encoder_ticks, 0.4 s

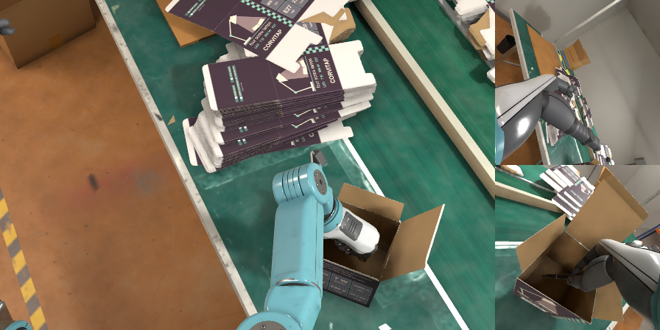R joints 124 70 -125 89 -114 89 -66, 485 -569 120, 6 4 -100, -8 -100 -5, 0, tips 17 36 125, 16 58 125, 7 44 66. L joints 44 19 -9 130 48 -66 111, 517 83 371, 22 -96 17, -95 -17 27, 96, tips 15 12 123, 21 -106 124, 4 -106 125. Torso joints 279. Camera -46 -572 1289, 47 17 -87, 34 -94 0
3454,2844,629,3055,746,3066,1303,0,17,36,125,16,58,125,7,44,66,2543,2260,1947,3523,2591,1300,3312,96,15,12,123,21,-106,124,4,-106,125,279

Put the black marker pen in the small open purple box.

3508,2845,661,3050,757,3136,1254,6,17,30,124,15,63,125,7,44,68,2543,2260,1947,3523,2591,1300,3312,96,15,12,123,21,-106,124,4,-106,125,279
